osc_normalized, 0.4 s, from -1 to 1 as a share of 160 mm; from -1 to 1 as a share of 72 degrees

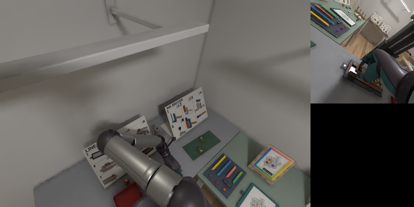R 267 -148 54, -21 -4 -98, -95 -22 21, 12, tips 15 28 124, 15 65 125, 6 45 63, -10 42 56, -22 42 51. Base. Camera 17 118 975, 65 -32 -69, -44 -90 0

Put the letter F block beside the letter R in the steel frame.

[0.003, 0.026, -0.032, 0.005, -0.004, 0.000, 1.00, 0.000, 0.000, 0.000, 0.000, 0.000, 0.000, 0.000, 0.000, 0.000, 0.000, 0.000, 0.000, 0.000, 0.000, 0.000, 0.000, 0.000, 0.000]
